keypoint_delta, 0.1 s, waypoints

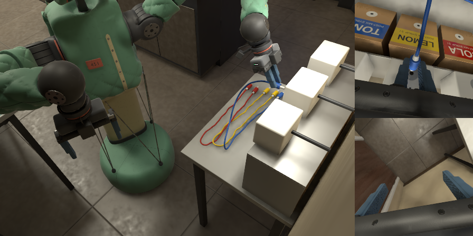R -266 561 413, 0 100 0, 90 0 44, 110. L 272 696 731, 38 87 -33, 65 0 76, 18. Base. Camera 974, -8 76 65, 99 10 0

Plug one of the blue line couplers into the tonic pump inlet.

R500500500500500500500500500 L505500498489500487513500515 B500499500
